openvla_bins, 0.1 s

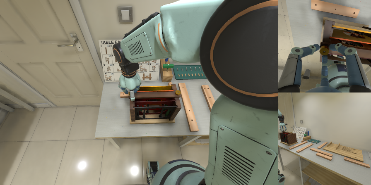R -40 4 607, 0 56 83, 95 27 -18, 33, tips 0 -25 146, 21 12 146, -21 12 147. Base. Camera 742, 0 -55 -84

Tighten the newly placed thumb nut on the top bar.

128 128 128 128 128 128 61 128 128 128 128 128 128 128 128 128 128 128 128
